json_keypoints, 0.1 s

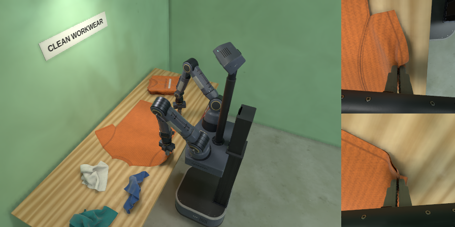R 397 -290 830, -4 -2 -100, -84 -53 4, 3. L 289 183 857, -2 1 -100, -99 14 2, 3. Base. Camera -171 1073 2184, 32 -66 -68, -90 -43 -1
{"right": {"points": [401.8, -288.0, 949.6, 406.8, -284.2, 829.2, 387.3, -296.5, 830.2]}, "left": {"points": [291.3, 181.4, 977.5, 277.6, 184.5, 857.7, 300.4, 181.2, 857.3]}, "base": [0.0, 0.0, 0.000]}

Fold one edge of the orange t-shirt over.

{"right": {"points": [411.3, -285.6, 960.8, 411.4, -285.8, 840.4, 393.4, -294.7, 842.0]}, "left": {"points": [310.0, 183.1, 1004.8, 293.5, 184.8, 885.6, 313.3, 182.4, 884.5]}, "base": [0.1, 0.2, 0.000]}
